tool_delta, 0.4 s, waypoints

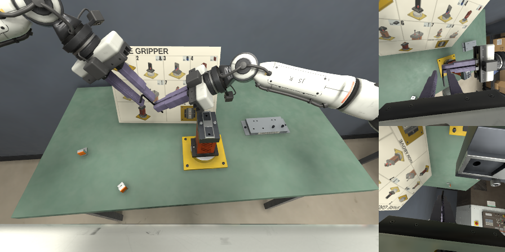R -92 355 330, -86 50 0, 0 1 -100, 5. L -126 322 328, 50 86 0, 86 -50 0, 30. Base. Head 0 54. Camera 1357, 0 81 58, 100 0 0

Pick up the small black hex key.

R500500499500500500495 L500499509501500501470 B500500500 E500500
